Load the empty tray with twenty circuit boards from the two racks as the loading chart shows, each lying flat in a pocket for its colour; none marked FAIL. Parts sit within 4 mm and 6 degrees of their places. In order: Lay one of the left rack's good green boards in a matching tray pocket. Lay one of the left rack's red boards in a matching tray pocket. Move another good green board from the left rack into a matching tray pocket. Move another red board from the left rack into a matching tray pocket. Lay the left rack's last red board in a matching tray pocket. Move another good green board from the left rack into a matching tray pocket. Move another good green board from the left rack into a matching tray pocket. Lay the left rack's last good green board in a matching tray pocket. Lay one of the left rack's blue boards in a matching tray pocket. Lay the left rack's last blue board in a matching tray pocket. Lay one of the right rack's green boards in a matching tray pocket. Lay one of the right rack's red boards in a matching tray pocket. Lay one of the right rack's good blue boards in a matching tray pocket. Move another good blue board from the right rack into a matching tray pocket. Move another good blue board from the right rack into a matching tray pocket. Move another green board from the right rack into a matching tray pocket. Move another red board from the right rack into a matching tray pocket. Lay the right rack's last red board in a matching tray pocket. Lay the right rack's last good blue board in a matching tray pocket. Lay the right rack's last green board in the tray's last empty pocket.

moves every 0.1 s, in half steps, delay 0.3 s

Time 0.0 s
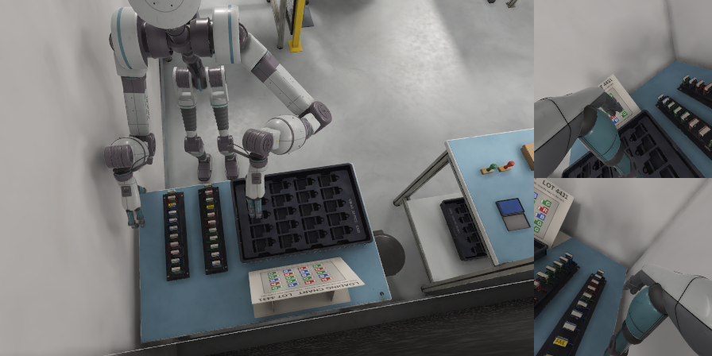C567 R383832362499600500505500400119t521486652i530630654m506630655e359867452 L495815368500600499495501600119t521514652i530370654m506370654e561824464

hold
B500502500
B499506500
B499512500
B498518500
B497524500
B497528500
B497531499
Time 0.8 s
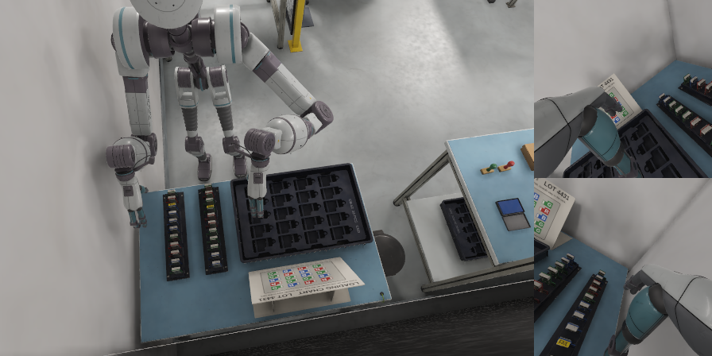C567 R386832363500600500505500400119t521486652i530630654m506630655e362867452 L498814369500600499495501600119t521514652i530370654m506370654e563824464

B496534499
B496536500
B496536500
B496535500
B496534499
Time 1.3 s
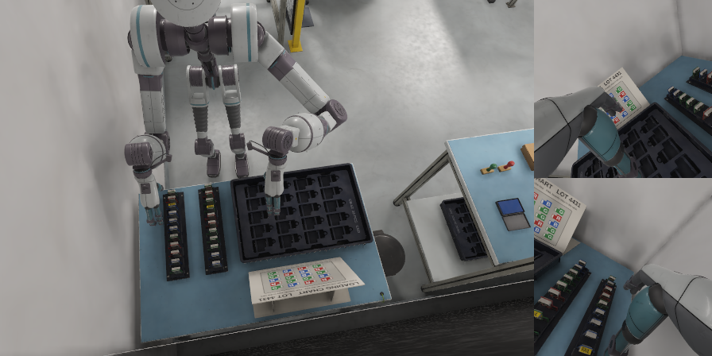C567 R402832365500600500505500400119t521486652i530630654m506630655e377867455 L514815371500600499495501600119t521514652i530370654m506370654e578824467

B496531499
B497527500
B498523500
B498518500
B498512500
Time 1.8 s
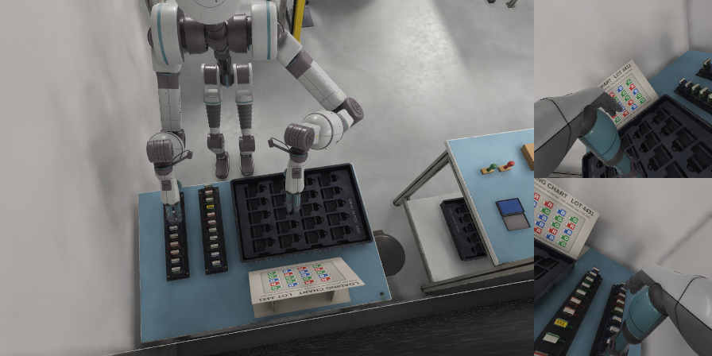C567 R420832368499600500505500400119t521486652i530630654m506630655e395867458 L532815374499600499495501600119t521514652i530370654m506370654e596824469

hold
hold
hold
hold
hold
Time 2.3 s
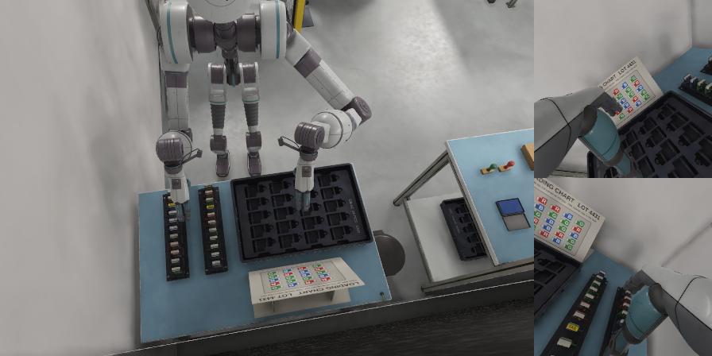C567 R427832370499600500505500400119t521486652i530630654m506630655e403867459 L540815375499600499495501600119t521514652i530370654m506370654e605824471

hold
hold
hold
hold
hold
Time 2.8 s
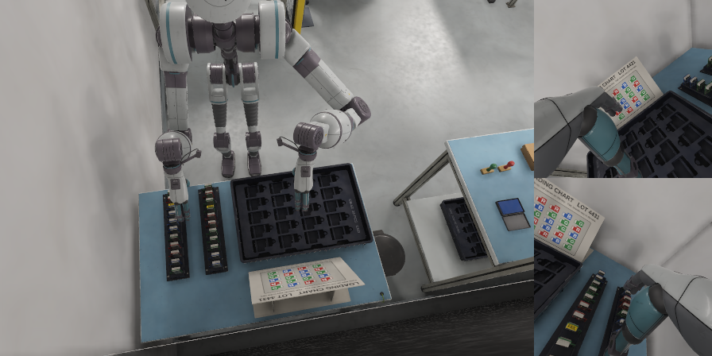C567 R427832370499600500505500400119t521486652i530630654m506630655e403867459 L539815375500600499495501600119t521514652i530370654m506370654e604824471

Li498500500m500512500
Li495500500m500542491
Li493500499m501567464
Li494500499m502557446
Lm501530456
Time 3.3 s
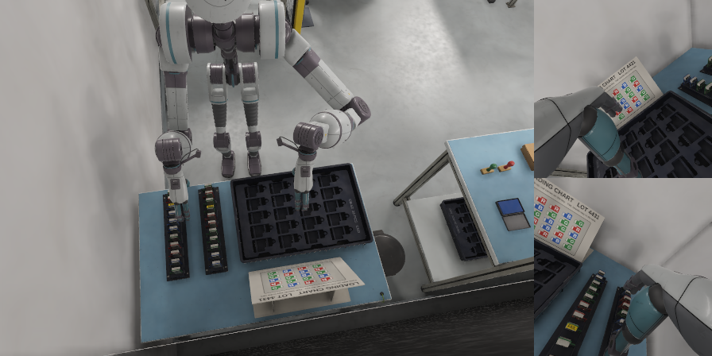C567 R427832370499600500505500400119t521486652i530630654m506630655e403867459 L539815375500600499495501600119t521514652i529370654m506378654e604824471

Lm501508475
Lm501502490
hold
hold
Lm500500499
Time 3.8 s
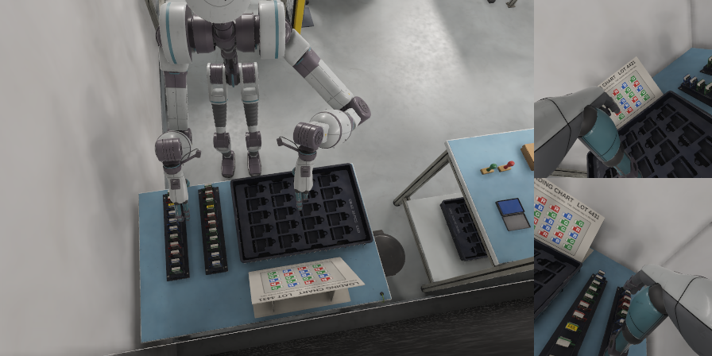C567 R427832370499600500505500400119t521486652i530630654m506630655e403867459 L539815375500600499495501600085t521514652i522371653m508445596e605824471

R500496498 L496502501t500498501i500509502
R500482490e475484481 L487506506t500494501i500513502
R500464480498500500500e450470462 L471510511500502500500t500491501i500514501
R496446469496500499500e434454449 L450518517498512498500t500489501i500512500
R495434462492500498500e427442443 L437524522495522493500t500489501i500510500
R493416454488500498500e444436440 L443520524493530493500i500510500
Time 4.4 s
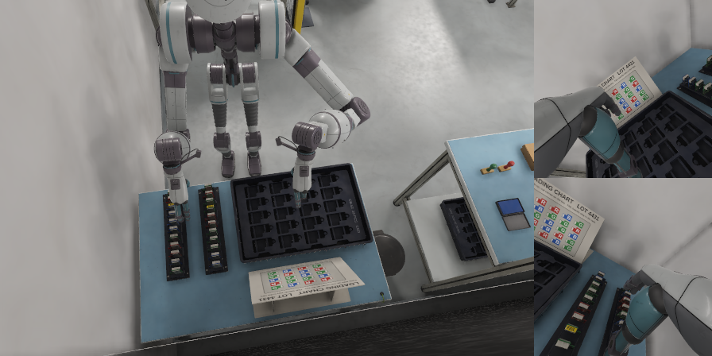C567 R427830368499600500505500400119t521486652i530630654m506630655e401866458 L537815376499600499495501600077t521511652i522382655m508446593e604824471

R493406452484500499500e476442443 L449520521493534493500t500496498i500510500
R495400450480500498500e496446444 L458520518491536492500t500494499i500511500
R497400451480500498500 L458520518491538492500t500491499i500511500
R493400452480500498500 L458518518491538494500t500490500i500505500
R491400453478500498500 L456516518491538494500t500489500i500504500
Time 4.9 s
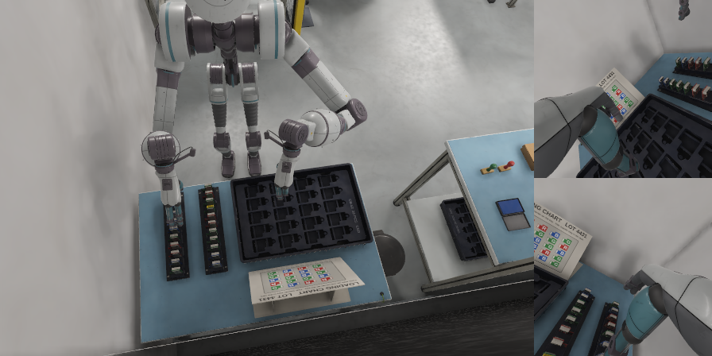C567 R425809356499600490505490401119t521486652i530630654m506630655e388851443 L523821381506600493519506598054t522497653i522399654m508446593e602827471

R493400454478500498500 L453518520489538492500t500489500i500504500
R494400456480500498500 L453518522489536494500t500489500
R494398456480500498500 L453518522489536494500t500497500i500504500
R494400456478500500500 L451522521489536494500t500502500i500499500
R494400458478500500500 L449522521487536493500t500500501i500500501
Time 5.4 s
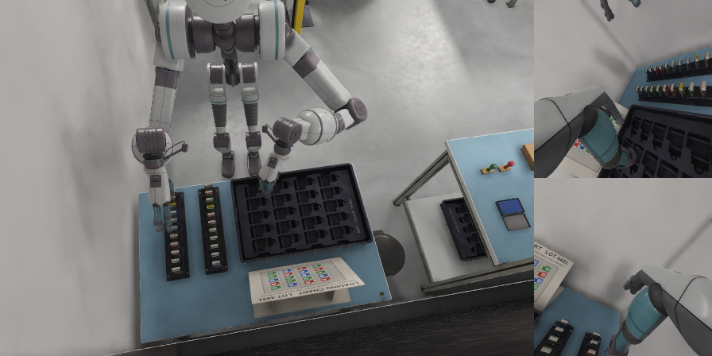C567 R424782343501596473505473404119t521486652i530630654m506630655e388836429 L511825386509598481552511585033t522481653i522409654m508446593e603829474

R493400460478500498500 L446522524487536493500t500496500i499500500
R493398462478500498500 L442522526485536493500t500494500i500501500
R493398462480500498500 L438526527485536493500t500489498i501511498m500500498
R493398462480500498500 L434528528483534493500t500498500i500501500m500499500
R493398462478500500500 L427530531481534490500i500498500m500500501
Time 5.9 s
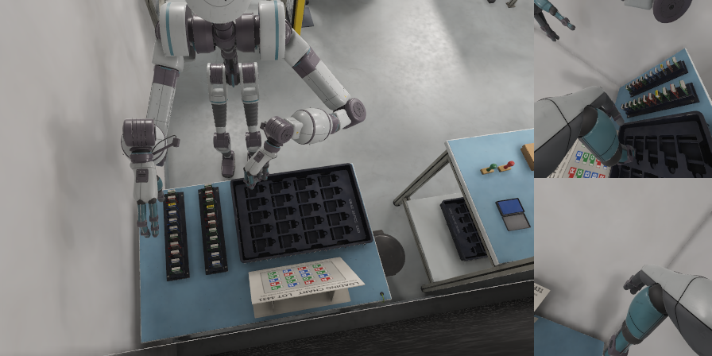C567 R422755330502590456504456410119t521486652i530630654m506630655e389820419 L497831391508594467578515561029t522477653i522410655m508446593e602832476

R493398464478500500500 L418534535480532490500
R492396466478500498500 L409536538478528488500
R492396468478500498500 L403540540476522485500
R492396468478500498500 L398542542477518483500
R492398470478500498500 L396542543477512483500
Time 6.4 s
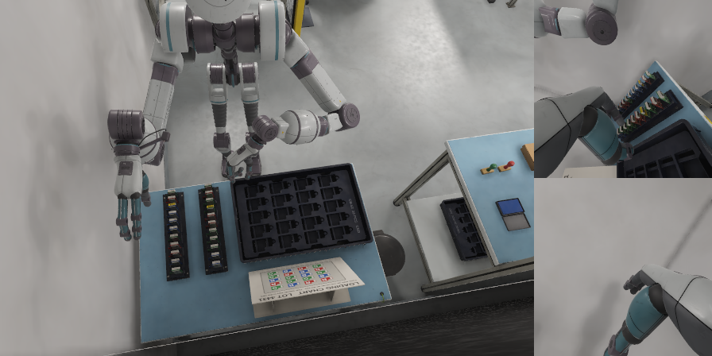C567 R420727320503581441504441420119t521486652i530630654m506630655e391803412 L477839399504586449594515532025t522473653i522411655m508446593e596838474

R493396470478502498500 L398540542479508482500
R493396470478502500500 L403544538483504482500
R495396473478500500500 L413544530486502487500
R495402475482500499500e497434495 L433542520
R494410478486500499500e488434498 L455536510498500498500
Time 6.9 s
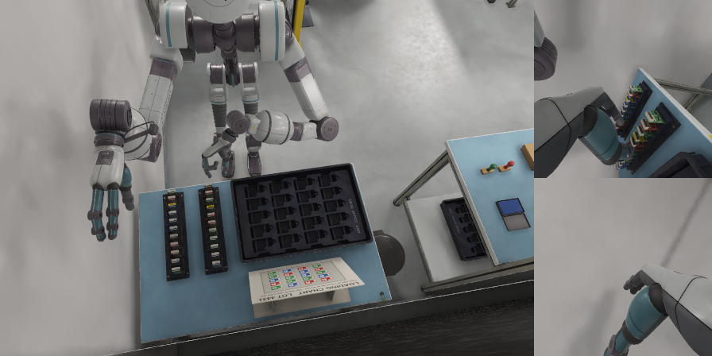C567 R418698310503569427503427431119t521486652i530630654m506630655e393786407 L450849408510573432598504518025t522473653i522410655m508446593e575853469

R497428485490500500500e488444500 L479524502
R498456487e485460501 L494516501
R500468490496500499500e489470502
R497478493
R499490496
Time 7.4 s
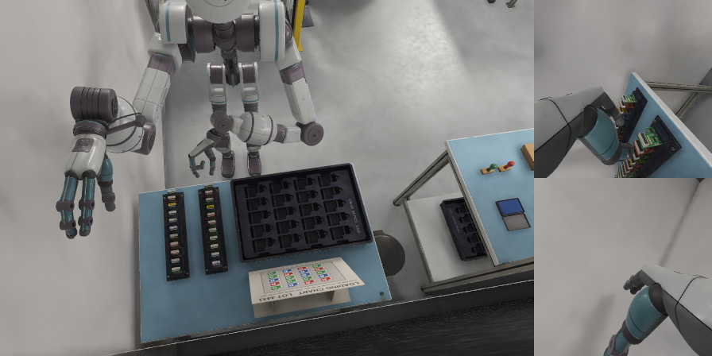C567 R417675304503560420503420440119t521486652i530630654m506630654e392767406 L437858412514569429598500519025t522474653i522410655m508446593e559861469

hold
hold
L500500498
hold
hold
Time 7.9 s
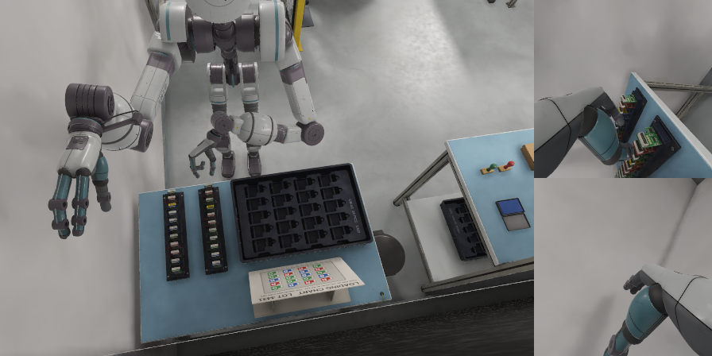C567 R417671303503559419503419441119t521486652i530630654m506630654e391762406 L438859412513569429598500518025t522474653i522410655m508446593e559861469

L501510496
L503520493
R500500500 L509538485500502500500
L512548480500504500500
L512550480
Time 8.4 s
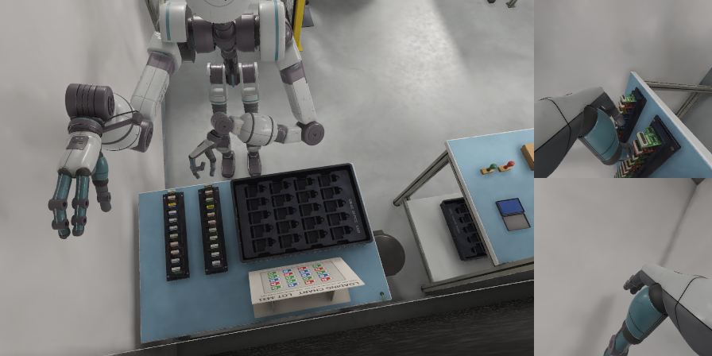C567 R417671303503559419503419441119t521486652i530630654m506630654e391762406 L438861411513569429598500518025t522474653i522410655m508446593e560861470

L509542483
L506528489500502500500
L503512494
hold
L500502500
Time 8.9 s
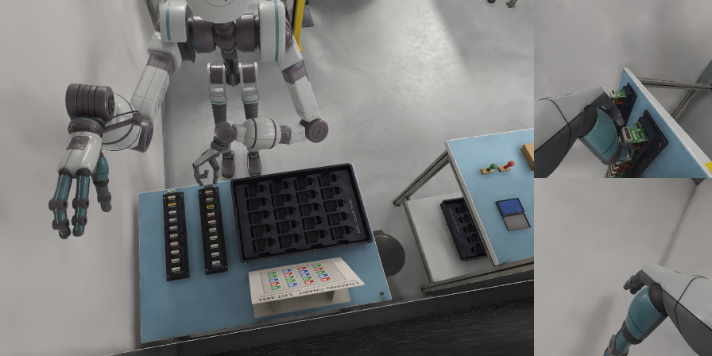C567 R417671303503559419503419441119t521486652i530630654m506630654e391762406 L440871406512569429599500517025t522474653i522410655m508446593e565861474

hold
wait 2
L500502500t500496500i500503500
Lt500495500i500504500
L500504500t500495500i500504500
Lt499496500i500504500
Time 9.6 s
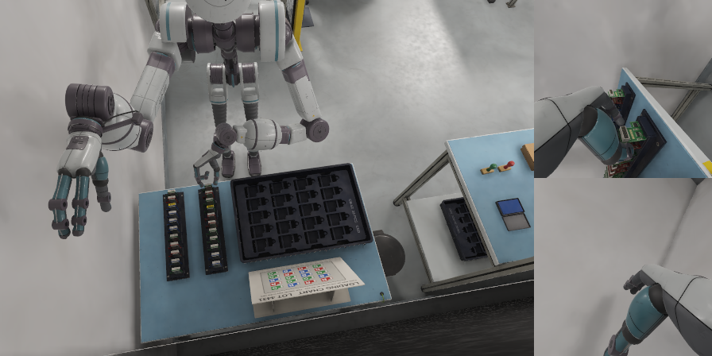C567 R417671303503559419503419441119t521486652i530630654m506630654e391762406 L440872406512569429599500516025t522474653i522410655m508446593e566861474

Lt499496500i500504500
Lt500496500i501504500
Lt500496500i500504500
Lt500498499i500502499
Lt501492498i501509498m500500497
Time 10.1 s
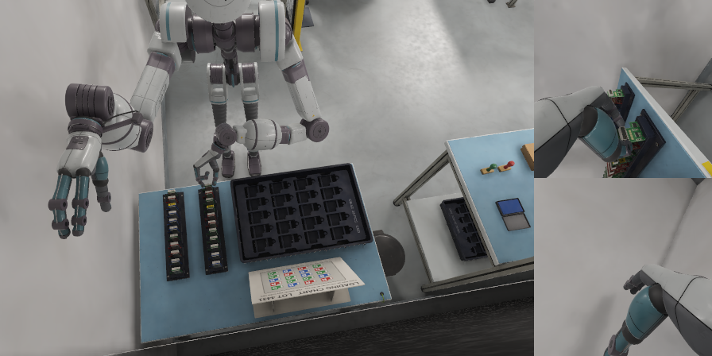C567 R417671303503559419503419441119t521486652i530630654m506630654e391762406 L440873406512569429599500516016t521467653i523416655m508446593e566861474

Lt502485496i503516496m500501496
L500492500t502482495i503518495m500501496
L502480500m500500496
L500462500t501482495m500500496e500488480
L500444500m500500496e496484469
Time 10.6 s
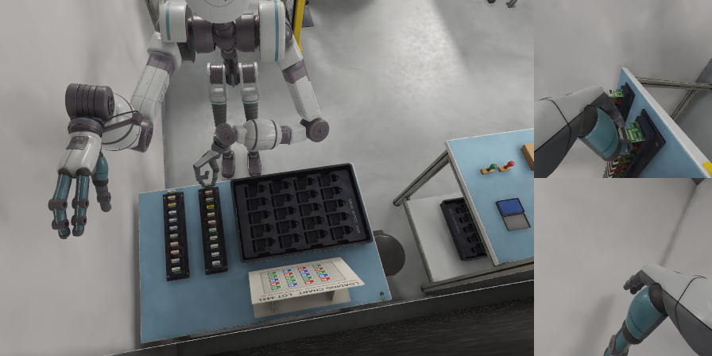C567 R417671303503559419503419441119t521486652i530630654m506630654e391762406 L440873406512569429599500516012t522464653i523418654m508446590e566861474

L500422500m500500496e489480459
L504408499e486476455
L523404496502496502500m500500496e502470460
L546414495505492507500
L573440490510486514500m500499497
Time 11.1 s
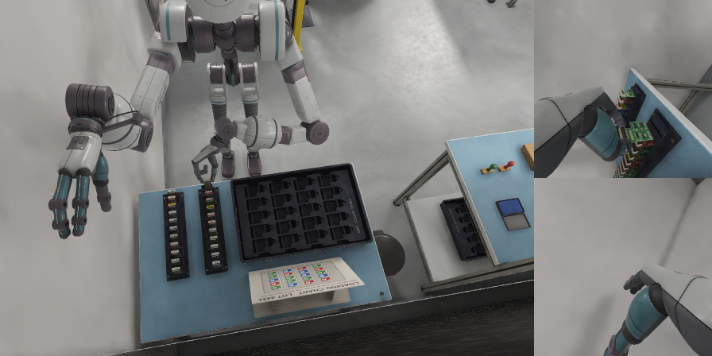C567 R417671303503559419503419441119t521486652i530630654m506630654e391762406 L441858406511569429599500516011t521464653i523418654m509446584e565858468

L594468485515480519500
L601490485518476524500
L601498485518476524500t503483495m500499499
L599502484516476523500
L596502486516476523500
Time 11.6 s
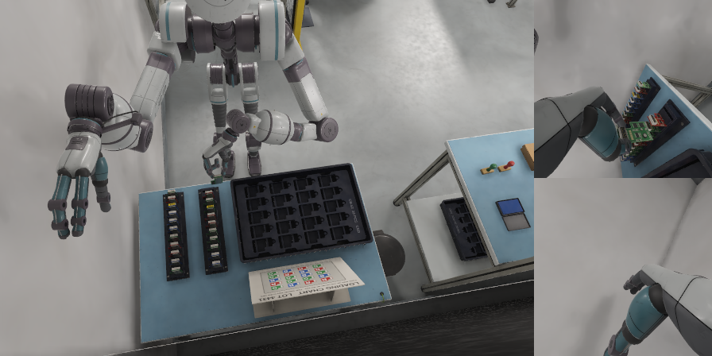C567 R417671303504559419503419441119t521486652i530630654m506630654e391762406 L458842404511576436596510527012t521464653i523418654m509445580e574851467

L598502486518474524500
L599502484518474524500
L599504484516476523500
L599508484516476523500
L601510485518476524500
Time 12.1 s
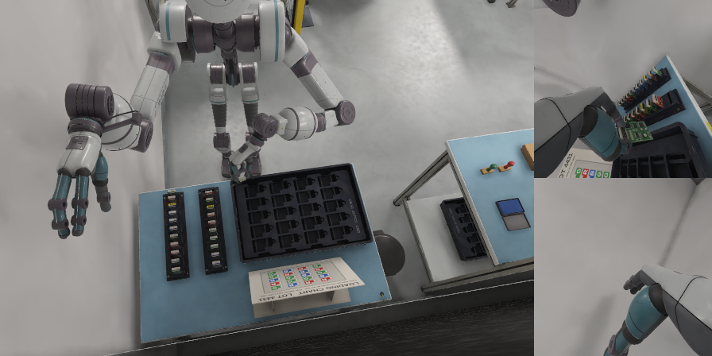C567 R417671303504559419503419441119t521486652i530630654m506630654e391762406 L484843401504587452583524551012t522464653i523418654m509444579e595846485

L601512485518476524500
L598514486516476523500
L598516486516474523500
L598518486518474524500
L598520486518476522500
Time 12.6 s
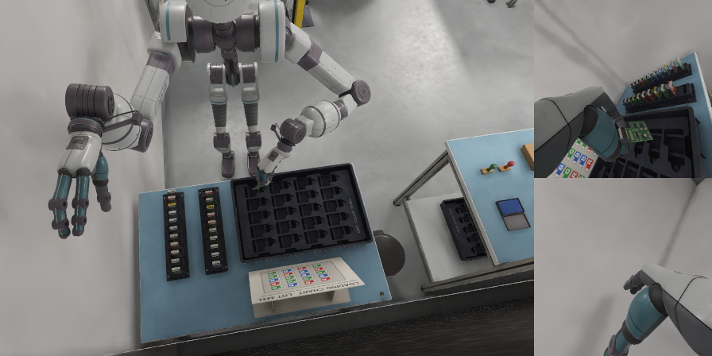C567 R417671303504559419503419441119t521486652i530630654m506630654e391762406 L510845397493594466563530571012t522464653i523418654m509444579e612835505

L598522486516476521500
L598524486516476523500
L598526486518476524500
L598526486518476524500
L596526488516474523500
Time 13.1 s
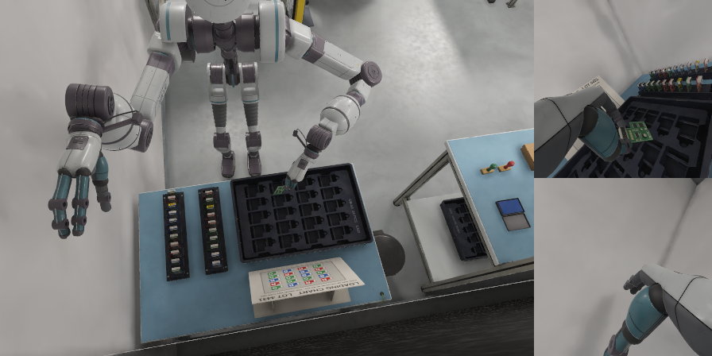C567 R417671303504559419503419441119t521486652i530630654m506630654e391762406 L536851394478595478539529588012t522464653i523418654m509444579e622823520

L596528488516474521500
L596530488518476522500
L596530488518476524500
L594534489518476524500
L596534490516476521500
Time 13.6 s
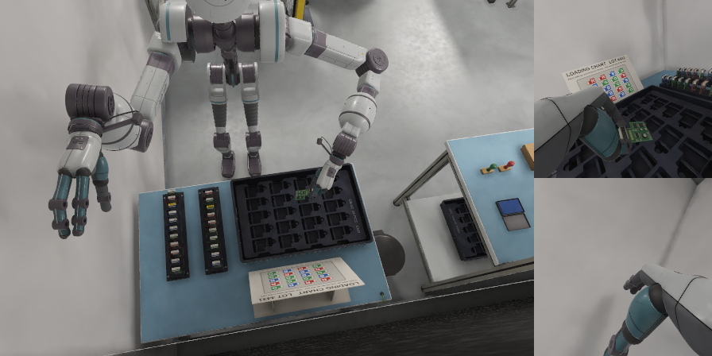C567 R417671303504559419503419441119t521486652i530630654m506630654e391762406 L561857391461591487512520597012t522464653i523418654m509444579e628812530

L596536490516478521500
L594534487515480519500
L579530491510486512500
L563522492505492505500
L538514495
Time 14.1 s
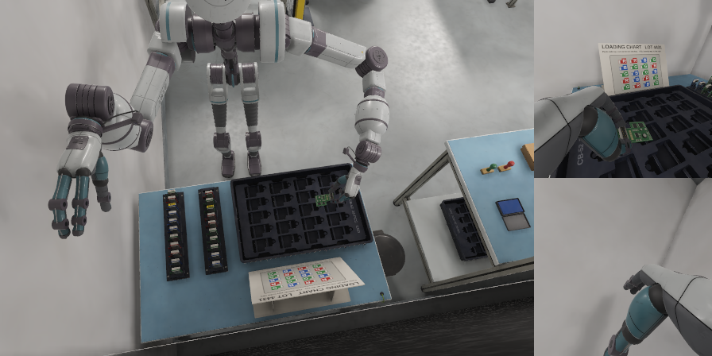C567 R417671303503559419503419441119t521486652i530630654m506630654e391762406 L586866388443582491489504599012t522464653i523418654m509444579e628812533

L519506497
L506502499
hold
hold
hold
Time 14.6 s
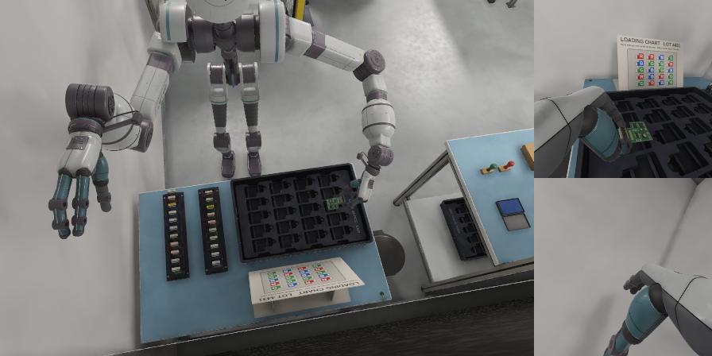C567 R417671303503559419503419441119t521486652i530630654m506630654e391762406 L598870387440580490484500599012t522464653i523418654m509444579e626816531

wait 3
L500512502500500502500
L499528504500498502500
L495540503500498502500
L492540500
L492530500
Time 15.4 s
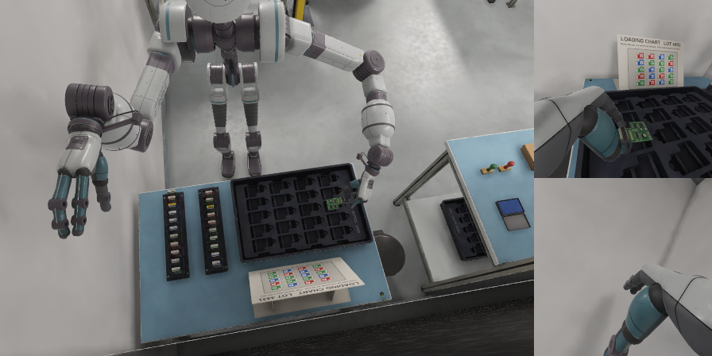C567 R417671303503559419503419441119t521486652i530630654m506630654e391762406 L598872387440580490483500599012t522464653i523418654m509444579e626817531

L496518499
L498508500
hold
hold
hold
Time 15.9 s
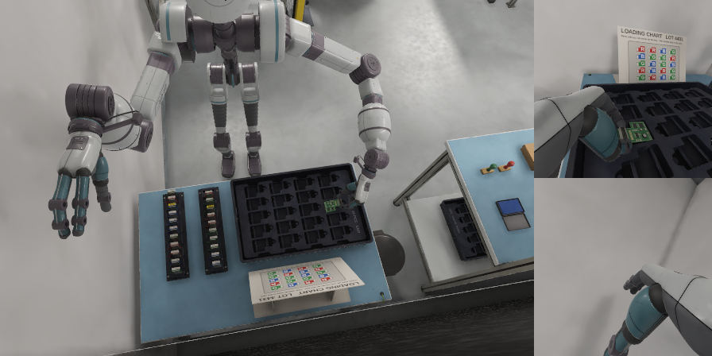C567 R417671303503559419503419441119t521486652i530630654m506630654e391762406 L596880387440579490483500599012t522464653i523418654m509444579e623822532

Lt501491498i501509498
L500502500t501500500i500501500
Lt500501500i500499500
L500500500
L500496500t500500499i500499500
L500492500t500501500
L500482500t500505500i499495500m500500501
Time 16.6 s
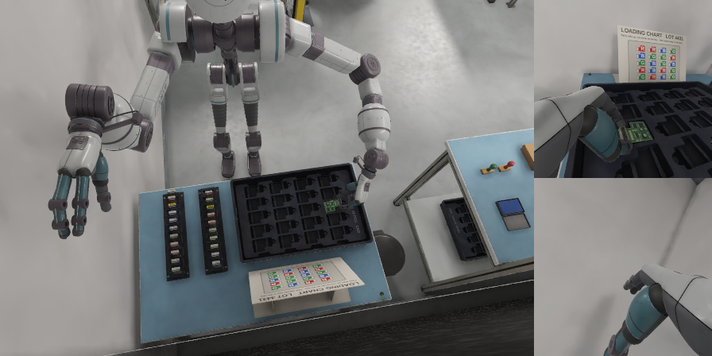C567 R417671303503559419503419441119t521486652i530630654m506630654e391762406 L596880387440579490483500598015t522466653i523417655m509444579e623823532

L498470500t500508501i499493500m500501506
L485448501498502498500i499495500m500500507
L467432504495506495500m500500507
L438438506490514486500t500501500m500500507
L409462509486520479500m500500503
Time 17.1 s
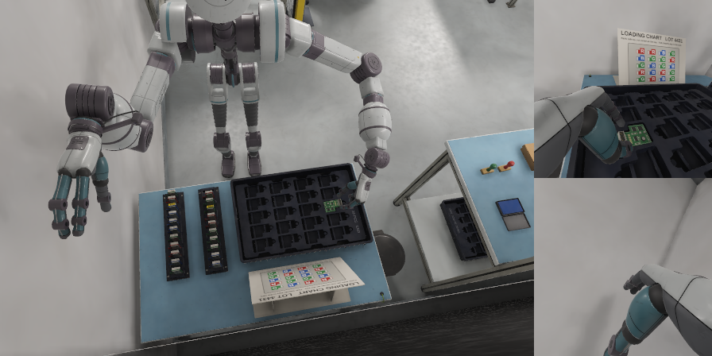C567 R417671303503559419503419441119t521486652i530630654m506630654e391762406 L596876387440579489483500598022t521470653i522412655m509445581e624820532

L397478509484524477500m500500503
L396486511482526476500m500500502
L396490511482526476500
L396494511482524476500m500500502
L396496511482524476500
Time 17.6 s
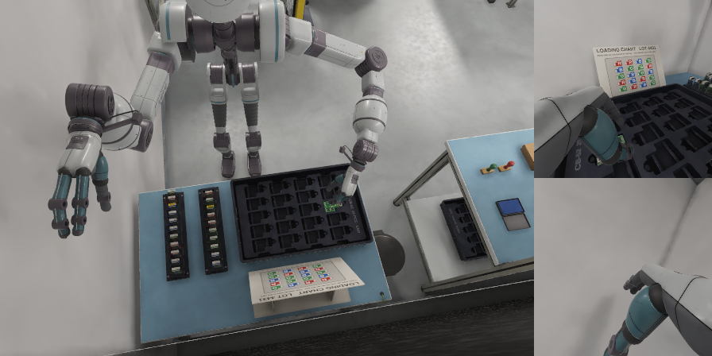C567 R417671303503559419503419441119t521486652i530630654m506630654e391762406 L578864389450586489497511599026t521473653i522410655m509445590e627813533

L396496511482526476500
L396494511482526476500
L396494511482526476500
L398496513482526476500
L398496513482526476500
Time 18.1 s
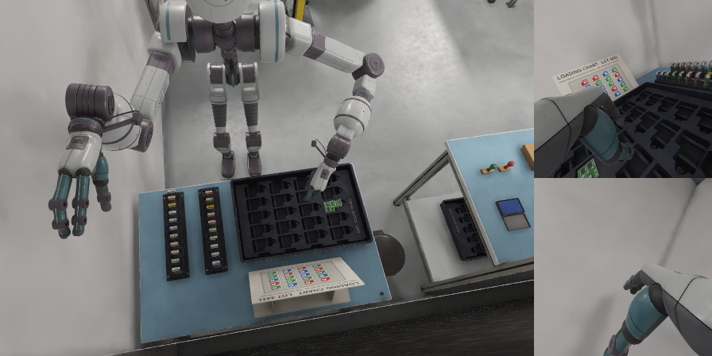C567 R417671303503559419503419441119t521486652i530630654m506630654e391762406 L551863392469593483524525594026t521473653i522410655m509445592e625819528

L396496513482524476500
L396496513482524476500
L398498513482526476500
L398498513483526474500
L398496513483526474500
